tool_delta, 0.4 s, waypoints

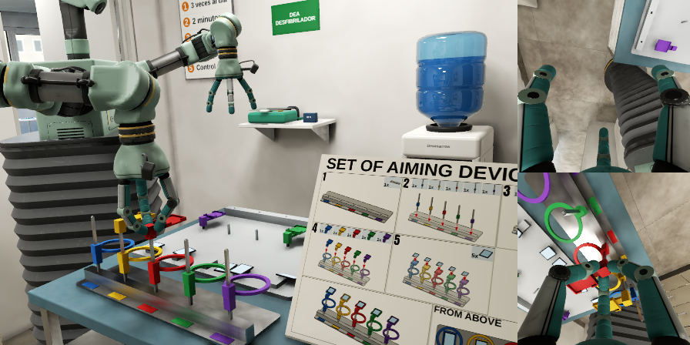R -210 250 771, 1 100 1, -99 1 15, 14, tips 0 -15 146, 13 7 146, -14 8 146. L -91 100 1436, 0 100 0, 6 0 -100, 142, tips 0 82 147, 71 -41 147, -71 -41 147. Base. Camera 407, -1 21 98, 100 6 0

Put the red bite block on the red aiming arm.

R500500505500500500498t500500499i500500499m500499499 L500500500 B500500500
